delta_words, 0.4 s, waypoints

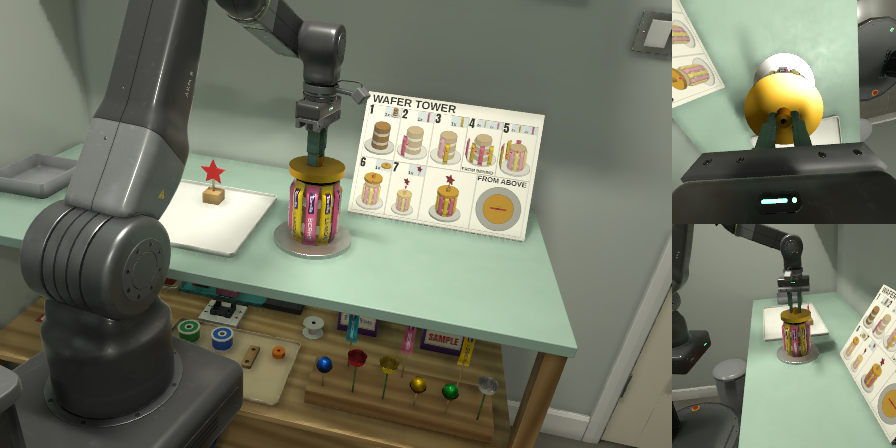R -8 374 1004, 0 100 0, -40 0 -92, 20. Base. Camera 561, 4 46 89, 100 -9 0

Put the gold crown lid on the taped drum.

R right 2 down 18 tipaway 0 close 5 B500501500
